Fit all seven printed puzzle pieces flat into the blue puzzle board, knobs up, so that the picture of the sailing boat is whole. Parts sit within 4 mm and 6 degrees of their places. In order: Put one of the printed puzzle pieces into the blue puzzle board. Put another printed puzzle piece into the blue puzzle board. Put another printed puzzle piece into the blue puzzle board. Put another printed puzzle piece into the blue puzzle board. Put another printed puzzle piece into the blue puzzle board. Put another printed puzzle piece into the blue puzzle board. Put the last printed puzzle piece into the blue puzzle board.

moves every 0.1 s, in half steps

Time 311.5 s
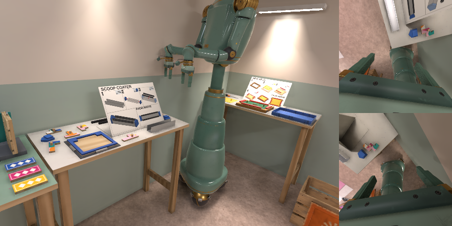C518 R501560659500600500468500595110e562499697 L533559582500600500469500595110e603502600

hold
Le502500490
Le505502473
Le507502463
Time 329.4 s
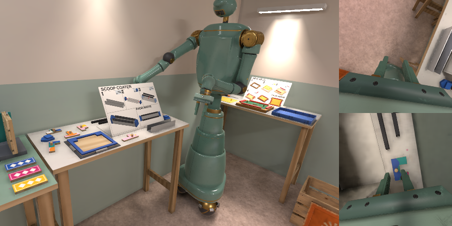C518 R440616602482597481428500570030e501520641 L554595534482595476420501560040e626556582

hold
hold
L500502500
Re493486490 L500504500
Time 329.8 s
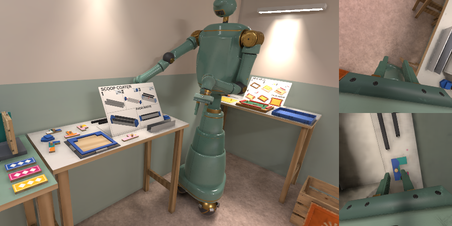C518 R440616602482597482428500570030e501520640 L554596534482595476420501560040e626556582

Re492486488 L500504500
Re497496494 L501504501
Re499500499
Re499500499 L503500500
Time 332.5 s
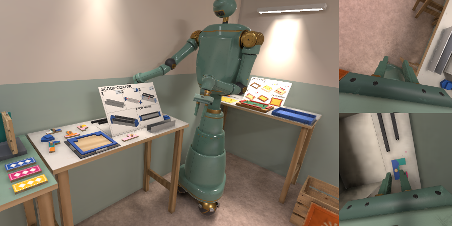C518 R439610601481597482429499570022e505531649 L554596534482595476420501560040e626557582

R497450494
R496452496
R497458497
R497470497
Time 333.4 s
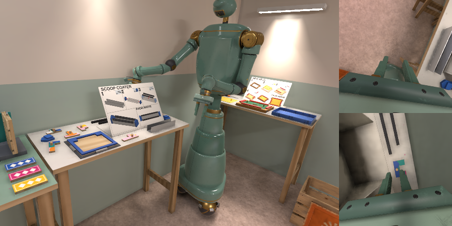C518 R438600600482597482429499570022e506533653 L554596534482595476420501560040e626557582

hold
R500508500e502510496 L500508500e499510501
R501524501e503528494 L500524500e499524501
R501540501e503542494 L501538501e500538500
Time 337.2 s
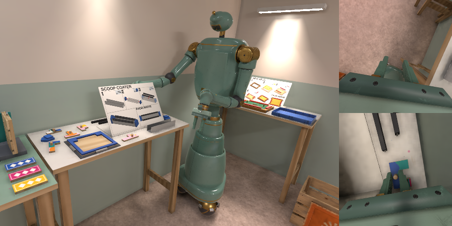C518 R438626600482597482429500570018e507559650 L554619534482595476420501560040e626579582

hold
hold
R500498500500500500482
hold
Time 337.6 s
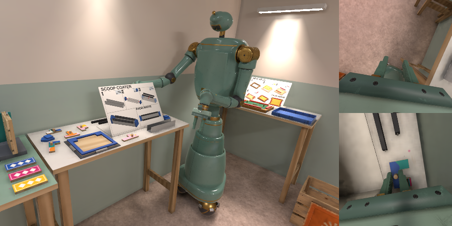C518 R438626600482597482429500570010e507559650 L554619534482595476420501560040e626579582

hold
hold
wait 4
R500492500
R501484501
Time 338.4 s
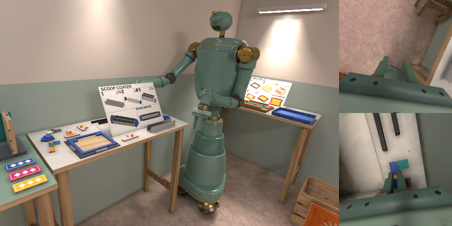C518 R438625600482597482429500570011e507559650 L554619534482595476420501560040e626579582

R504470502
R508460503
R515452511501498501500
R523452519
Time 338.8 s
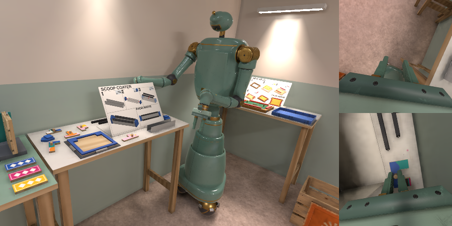C518 R441616602481597482428499570011e510562652 L554619534482595476420501560040e626579582

R533460530
R543472534
R545482537
R547490539
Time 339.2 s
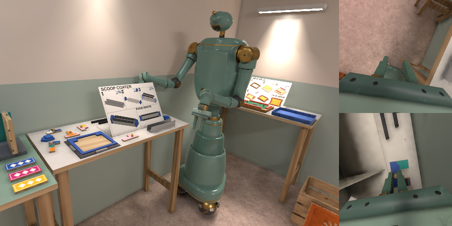C518 R449610609481596482428499570011e519569657 L554619534482595476420501560040e626579582

R548494540
R547494539
R543494534
R537496528
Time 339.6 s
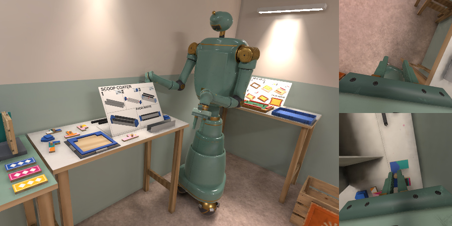C518 R459608617481596482428499570011e528574662 L554619534482595476420501560040e626579582

R525498521
R515498513
R508500506
hold
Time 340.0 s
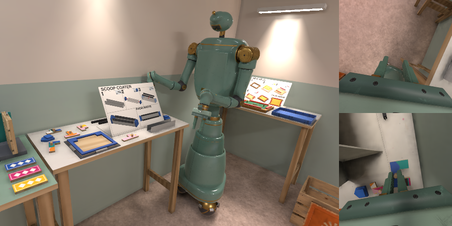C518 R462608619482597482428499570011e532575664 L554619534482595476420501560040e626579582

hold
hold
R500504500
R500510500
R501518501
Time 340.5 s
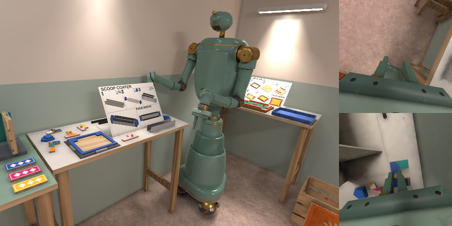C518 R462610619482597482428499570011e532576665 L554619534482595476420501560040e626579582

R501528501
R501536501499502499500
R501538499
R501536499
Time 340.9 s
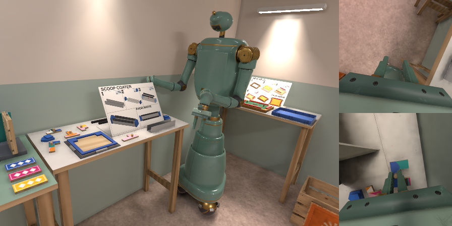C518 R462618619482597482429500570011e532576667 L554619534482595476420501560040e626579582

R500532500
R501522501
R501512501
R500506500
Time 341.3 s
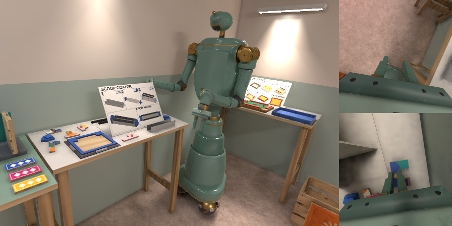C518 R462622619482597482429500570011e532576669 L554619534482595476420501560040e626579582

hold
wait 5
R501500501
R501502501
hold
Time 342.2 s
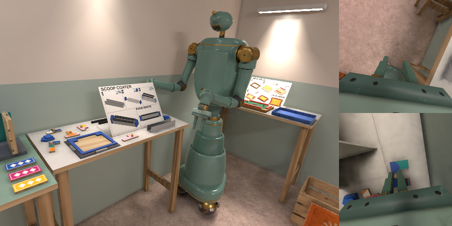C518 R462623619482597482429500570011e532576669 L554619534482595476420501560040e626579582

R500502500
hold
R501500501
R501502501
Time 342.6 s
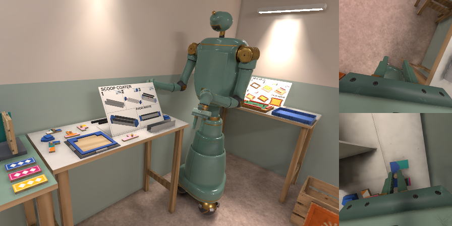C518 R462623619482597482429500570011e532576669 L554619534482595476420501560040e626579582

hold
R500502500
hold
R500502500
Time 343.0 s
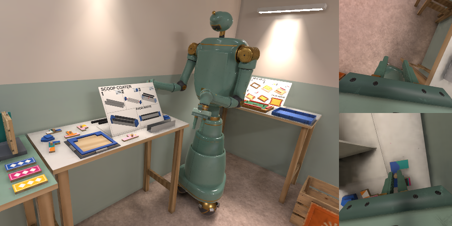C518 R462624619482597482429500570011e532576669 L554619534482595476420501560040e626579582

hold
R500502500
hold
R500502500
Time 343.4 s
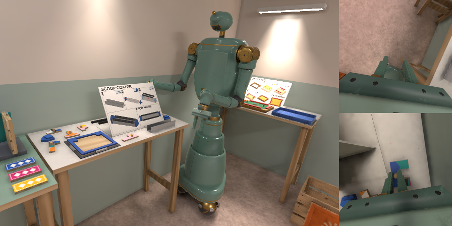C518 R462624619482597482429500570011e532576669 L554619534482595476420501560040e626579582

R501502501500498500500
R501502501
R500500500500500500500
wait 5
R500500500500500500514
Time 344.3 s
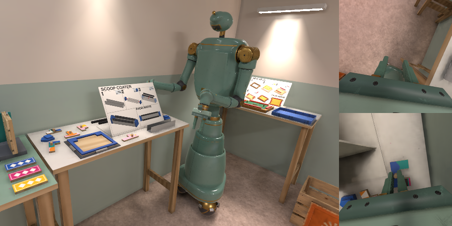C518 R462624619482597482428500570011e532576669 L554619534482595476420501560040e626579582

R501500501500500500506
hold
hold
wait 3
R501500499
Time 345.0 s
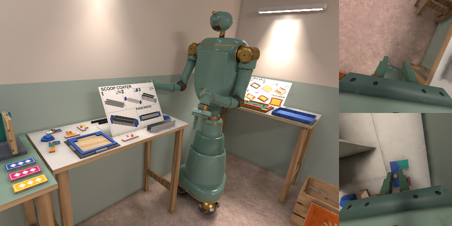C518 R462624620482597482428500570017e532576669 L554619534482595476420501560040e626579582

R501502499
R500506500
R500506500
R500504500
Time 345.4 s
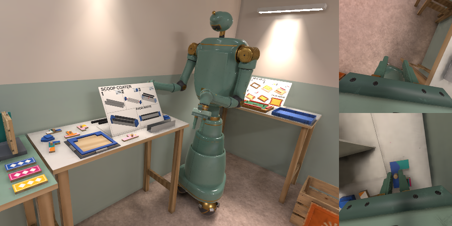C518 R462626619482597482429500570017e532576669 L554619534482595476420501560040e626579582

hold
hold
R500498500500500500483
hold
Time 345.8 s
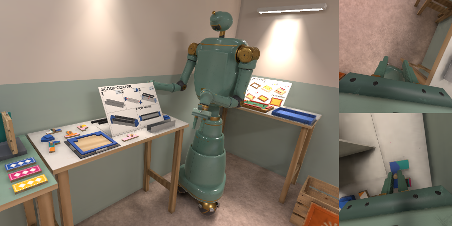C518 R462626619482597482428500570010e532576669 L554619534482595476420501560040e626579582

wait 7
R501498501
R501496501
hold
R500496500
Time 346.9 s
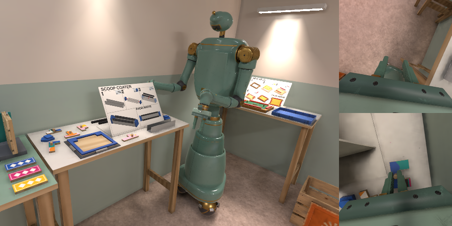C518 R462625620482597482428500570011e532576669 L554619534482595476420501560040e626579582

R500494500
R500494500
R500494500
R500492500
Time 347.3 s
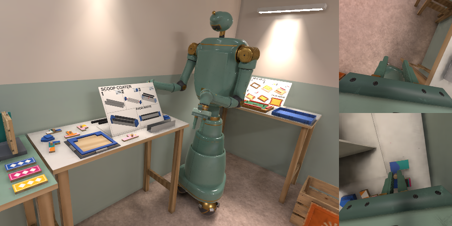C518 R462624619482597482428500570011e532576669 L554619534482595476420501560040e626579582

R501492499
R500492500
hold
hold
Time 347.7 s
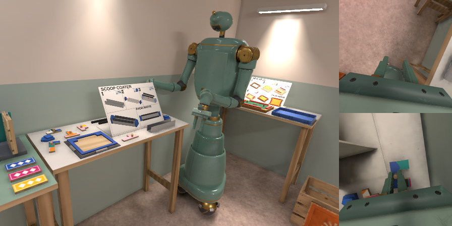C518 R462623619482597482428500570011e532576669 L554619534482595476420501560040e626579582

R501498501
hold
hold
hold
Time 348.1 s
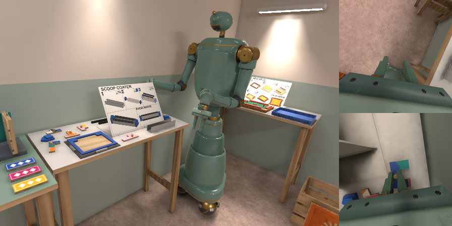C518 R462623620482597482428500570011e532576669 L554619534482595476420501560040e626579582

Le517500465
Le533500429
L500500500e536494412
Le532488408
